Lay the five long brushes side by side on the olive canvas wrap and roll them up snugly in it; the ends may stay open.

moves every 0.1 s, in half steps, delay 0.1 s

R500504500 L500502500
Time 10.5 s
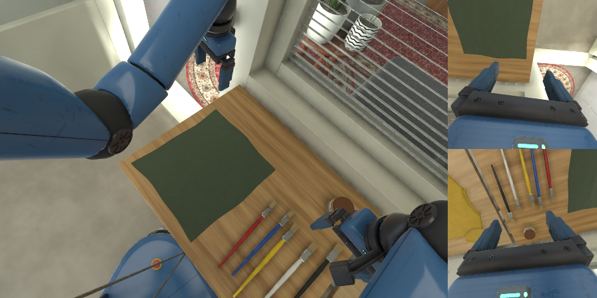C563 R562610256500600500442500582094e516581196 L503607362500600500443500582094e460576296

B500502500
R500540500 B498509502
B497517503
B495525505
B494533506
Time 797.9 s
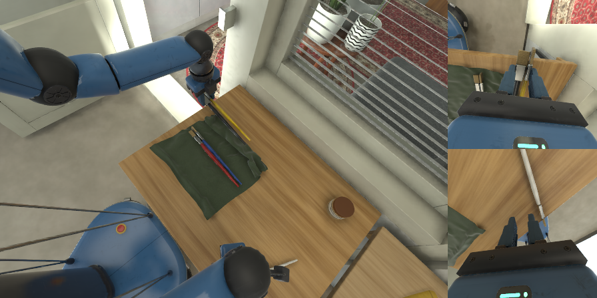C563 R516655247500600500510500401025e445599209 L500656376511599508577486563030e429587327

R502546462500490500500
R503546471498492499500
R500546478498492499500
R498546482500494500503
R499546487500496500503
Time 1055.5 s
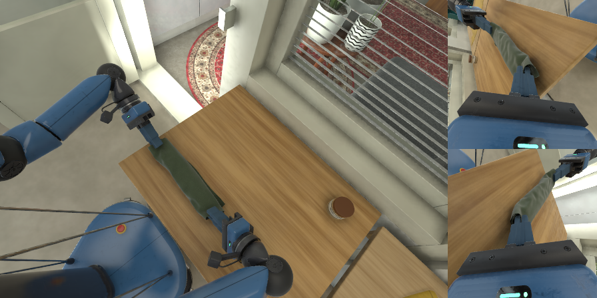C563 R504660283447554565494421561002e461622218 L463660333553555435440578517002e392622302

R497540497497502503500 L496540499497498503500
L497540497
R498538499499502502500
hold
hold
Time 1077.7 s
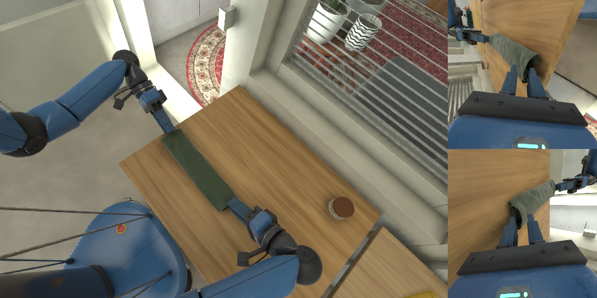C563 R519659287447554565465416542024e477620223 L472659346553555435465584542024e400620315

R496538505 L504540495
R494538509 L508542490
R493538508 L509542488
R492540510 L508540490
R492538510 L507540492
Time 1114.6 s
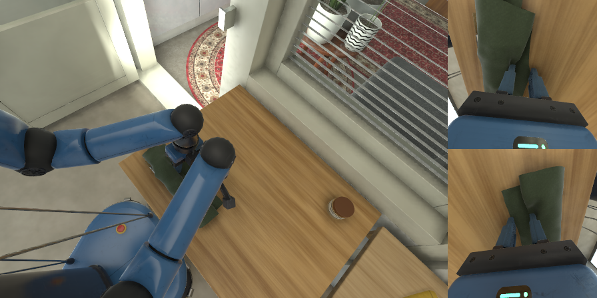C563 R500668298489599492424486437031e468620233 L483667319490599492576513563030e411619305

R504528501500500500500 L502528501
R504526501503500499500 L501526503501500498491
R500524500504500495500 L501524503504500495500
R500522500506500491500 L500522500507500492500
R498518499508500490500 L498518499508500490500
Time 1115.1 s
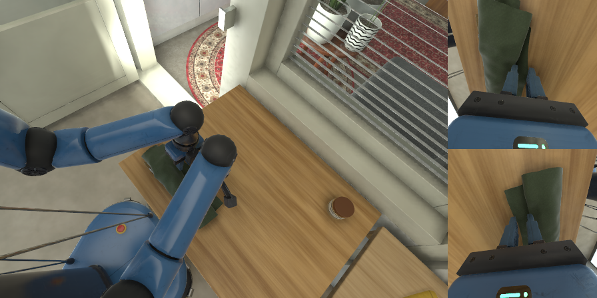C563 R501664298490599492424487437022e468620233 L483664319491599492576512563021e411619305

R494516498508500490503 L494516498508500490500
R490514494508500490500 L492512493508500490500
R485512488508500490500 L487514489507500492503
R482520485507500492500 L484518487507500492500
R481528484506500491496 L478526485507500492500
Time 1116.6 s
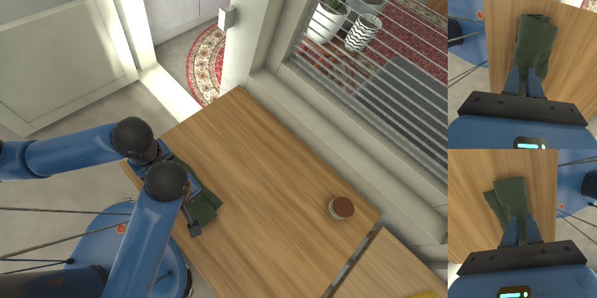C563 R487656287507600506423510437020e457622210 L469655309508599507576489564019e386622300

R492542493501500496500 L492542493503500497500
R491542494503500497500 L493542495
L494542498
hold
hold
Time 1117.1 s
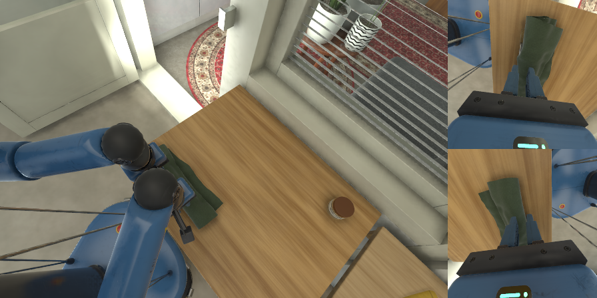C563 R485657285510599509423513437020e456621206 L467656308510599509576487563019e383622300

hold
R503540497504498506506 L498540506493502495507
R507538492508498512513 L494538509488502493513
R507536492510498513500 L492536510486502492500
R509536493512498513518 L492536510487502490512
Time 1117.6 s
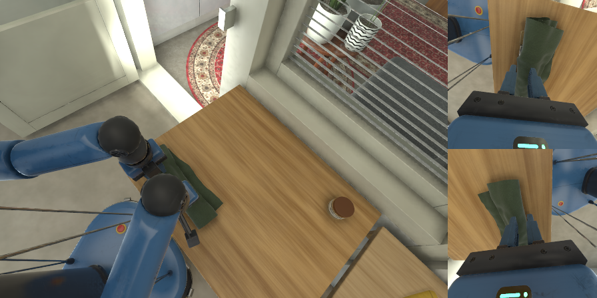C563 R486656284504599513423511437029e455621205 L466656309514599503576488563032e381621299

R512536492512498513500 L490538513487502490500
R513536490511498511506 L490536515484502492507
R516536487510498513500 L486534518484502492500
R518536486512500513506 L485534522487502490506
R519536484513500511500 L486536525487502490500
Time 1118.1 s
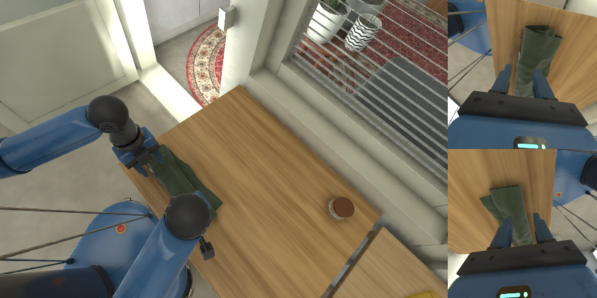C563 R489655282492597523423509436051e451621203 L463654313522597488577490563051e376621295

R522538483511498511507 L485536528486502492506
R524538482510498513500 L481538531486500492500
R527540481510498513506 L482540534486500492507
R528542479510498513500 L482542536486502492500
R530542479510500513507 L481542538486502492506
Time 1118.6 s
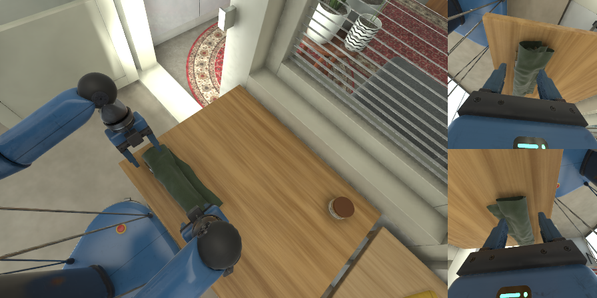C563 R496655276480592534423507436064e447621206 L458654322530592474577493564064e377620290

R530542479510500513500 L482542536486500492500
R530544479510498513506 L484544535486500492506
R526546482510498513500 L485544533486502492500
R523544485510500513506 L486546531486502492507
R520546487510500513500 L489546528486500492500
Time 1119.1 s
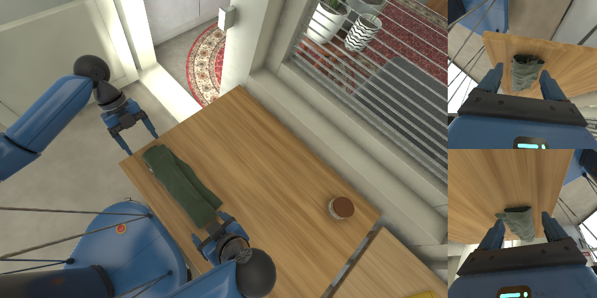C563 R504656271469585543423504436083e450621212 L453655332536585461577496563083e383621291

R518548488510500513503 L489548523486500492500
R514548491510500513500 L491550518488500493500
R512550492510500513500 L492552514486500492500
R509550493511500511500 L496550511486500492500
R507550494511500511500 L496548511486500492505
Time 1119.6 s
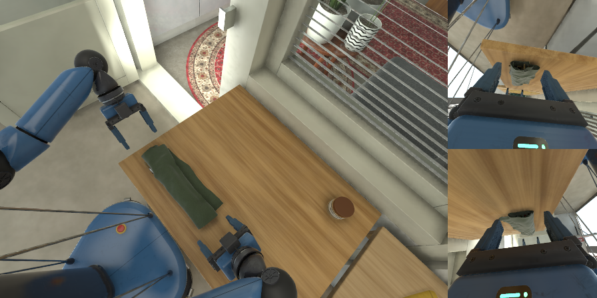C563 R508659268459575551423501436086e455622215 L451657337543575450577498564083e388622295

R506548496510500513500 L496548509486500492500
R506546496510500513500 L496546509488500493500
R503544497508500507500 L496544505491500494500
L497540501496500499505
L500540500500500500497
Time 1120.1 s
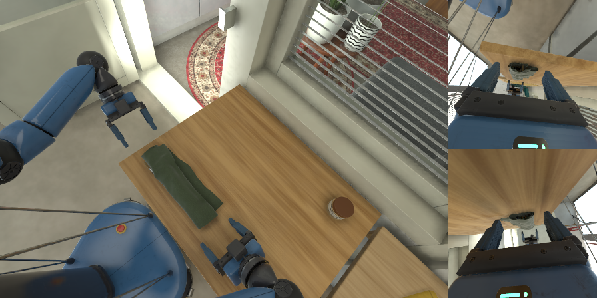C563 R509661267452566557423500436086e459622217 L450659340547567442577501564088e390622300

hold
hold
hold
hold
hold
L498538495507500498489
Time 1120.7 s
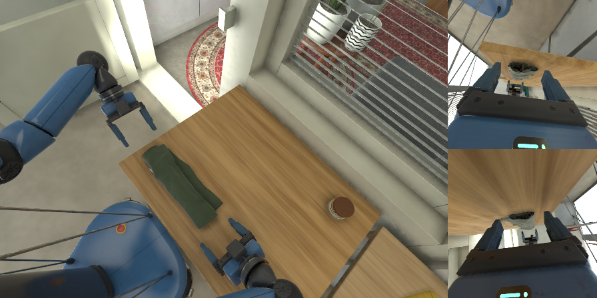C563 R509661267452567557423500436086e459622217 L450659340547567443577500564085e391622300

L495538491514500497478
R500538500 L493538491517500496500
L491538490517500496489
L491538486516498504500
L493540484515498510489
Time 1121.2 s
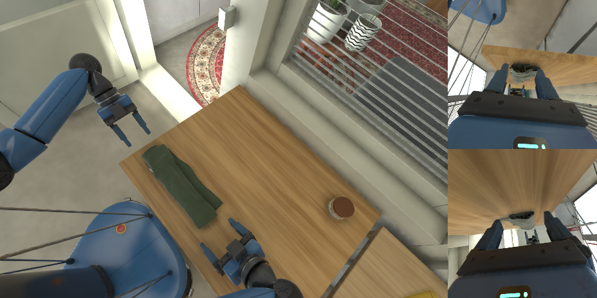C563 R509661267452567557423500436086e459622217 L448659338549572451577491563052e388622293

L491540484516498513500
L492540482518498514489
R500540500 L494538478518498514500
L494538476516498513489
L496542473516498515500
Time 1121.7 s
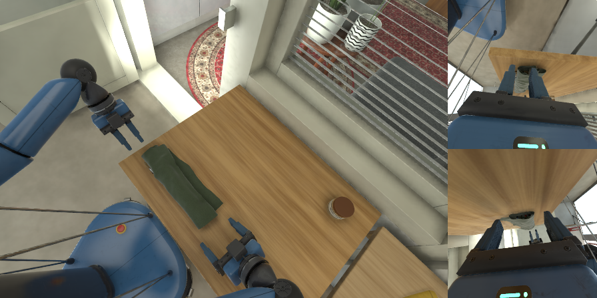C563 R509661267452567557423500436086e459622217 L446659332541584464577490563030e382620285

L500544468516498515490
L502544467516498513500
L502544467516498513491
L506546468516496513500
L511550472516496513500
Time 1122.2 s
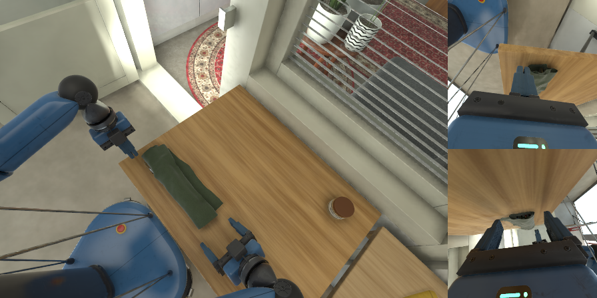C563 R509661267452567557423500436086e459622217 L446660324529593479577490563000e371618282

L512550475516498513500
L511550478516498513500
L511550483516498513500
L510552485516498515500
L510552487516498515500
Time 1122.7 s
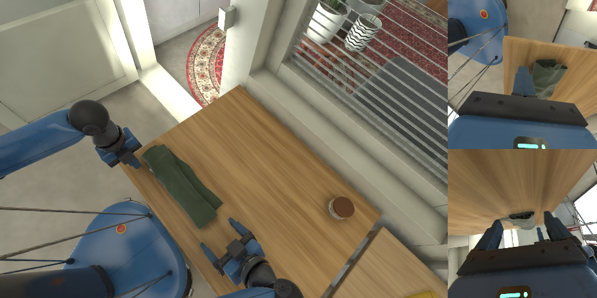C563 R509661268452567557423500436086e459622217 L449662317517598496577489563000e365618290

L509550488515498512500
L506548491510498508500
L505548493
L503548493
L502546494
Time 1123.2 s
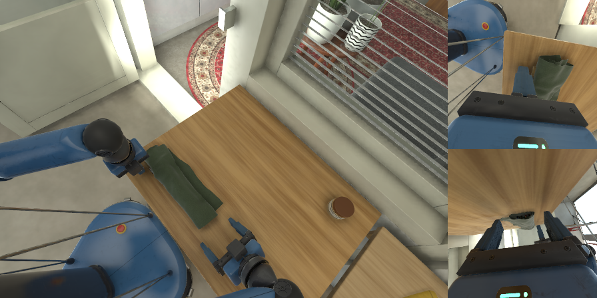C563 R509661267452567557423500436086e459622217 L452665314508599507576490564000e368619296

L505544498
L506544502
L506542502
L506542502
L505540504
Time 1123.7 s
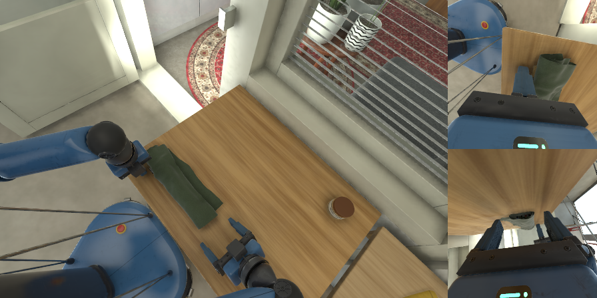C563 R509661267452567557423500436086e459622217 L453667314508599506576490564000e369619296

L505540504
L505538504
L505538504
L505540504
L503540503
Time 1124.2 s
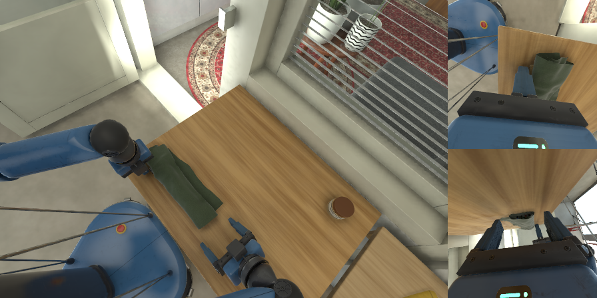C563 R509661267452567557423500436086e459622217 L454667315508599506576490564000e371620296

L503540503
L505540504
hold
L503540503
L503540503
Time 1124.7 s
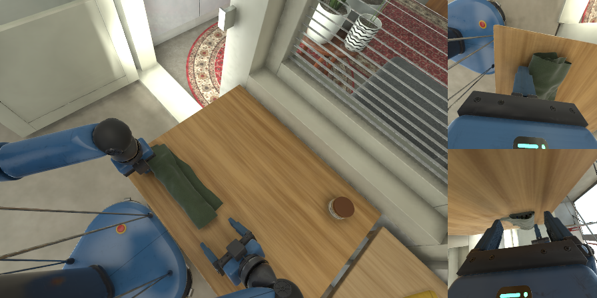C563 R509661267452567557423500436086e459622217 L455667316508599506576490564000e372620296

L503538503
L504538501
hold
L500540500
hold
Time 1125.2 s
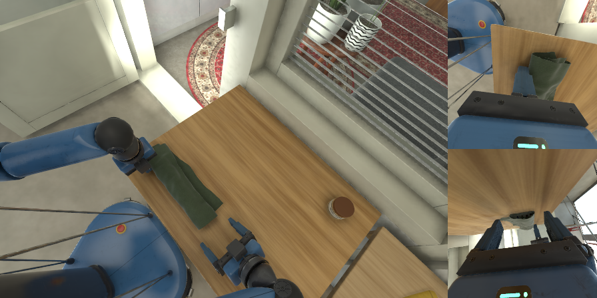C563 R509661267452567557423500436086e459622217 L456667316508599506576490564000e373620296

hold
hold
L502540501
L503540503
L503538503
L504538501
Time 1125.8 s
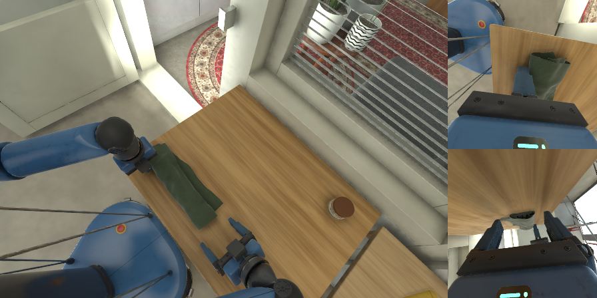C563 R509661267452567557423500436086e459622217 L456667317508599506576490564000e374620296

L506538502
hold
L503540503
hold
hold
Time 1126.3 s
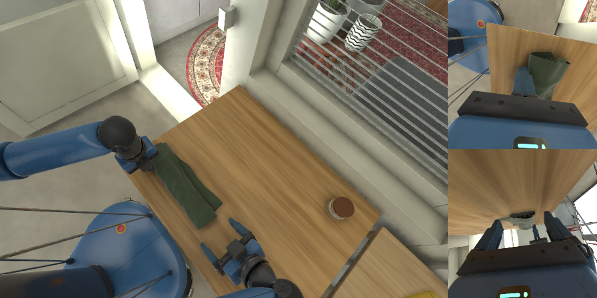C563 R509661267452567557423500436086e459622217 L457667317508599506576490564000e375620296

hold
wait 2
L497540497
L491538494
L490538494
L490538494
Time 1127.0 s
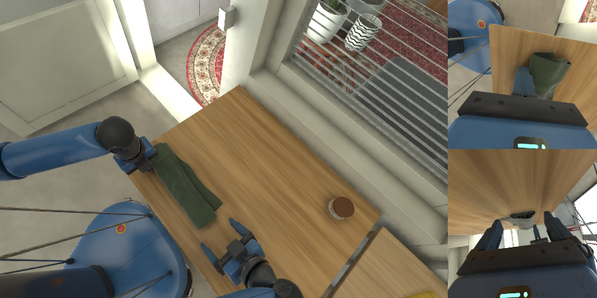C563 R509661268452567557423500436086e459622217 L456667317508599506576490564000e374620296

L489536496
L488534497496502499500
L488532502490502492500
L491532507485502488500
L487530512484502487500
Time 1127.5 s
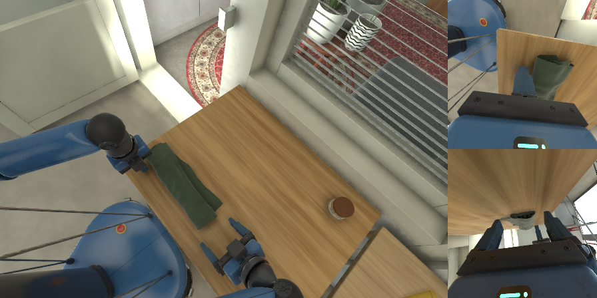C563 R509661268452567557423500436086e459622217 L453665316512599501577490563000e370619295

L483526517481502488500
L483526521481502488500
L482526523482502486514
L482526523484502487509
L483528526484502487519
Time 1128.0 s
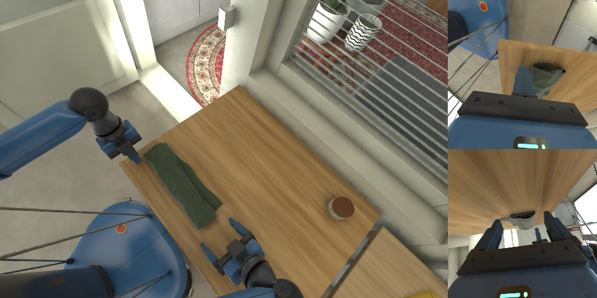C563 R509661267452567557423500436086e459622217 L449661322524596484577492563000e369618286

L486530529483502489500
L492532531483502489518
L498534532481502488500
L501534530481500488529
L504534529484500487500
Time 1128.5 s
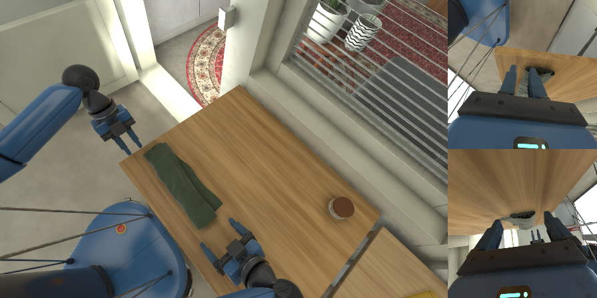C563 R509661267452567557423500436086e459622217 L446659330534588467577494563034e379620284

L505536526484502487512
L507538520484502487500
L508540518483502489511
L509540516483502489500
L509540514483500489511
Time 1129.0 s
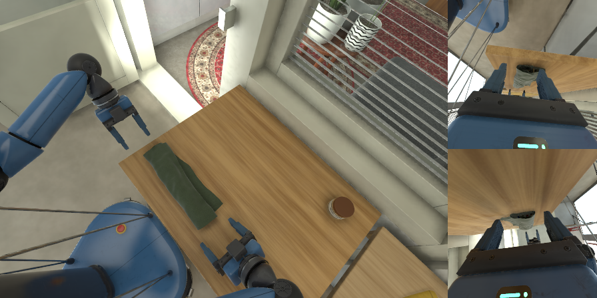C563 R509661267452567557423500436086e459622217 L448658336544577453577495563063e386621292

L510540513486500492500
L509540510488500497511
L507542509489500500500
L505542509491500501500
L503540503494500500500
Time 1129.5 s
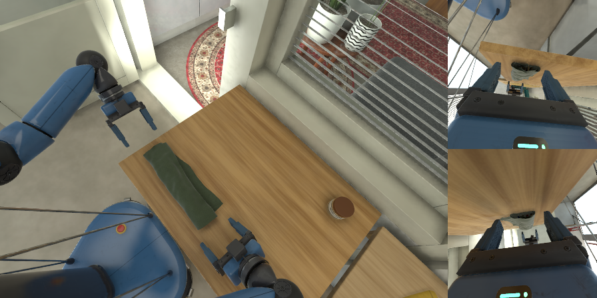C563 R509661267452567557423500436086e459622217 L450659340547568444577499564085e390622299

hold
hold
R498538499494508510494 L501538498493490508494
R497536501488518519488 L503538499485482516488
R497536501486522520500 L503536499482478519500
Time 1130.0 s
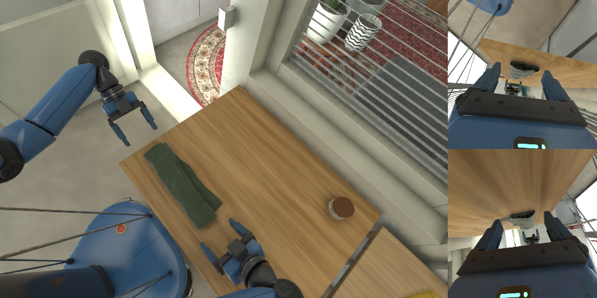C563 R509660268451566557420494440086e459622217 L451659340547566442574506567085e391622300

R496536500485524522486 L503536499482478519482
R495536502485522522500 L503536497480478518500
R497534503487522523494 L503534497480478518476
R497534501487522523500 L503534499482478519500
R498536499485522522494 L504536500482478519492
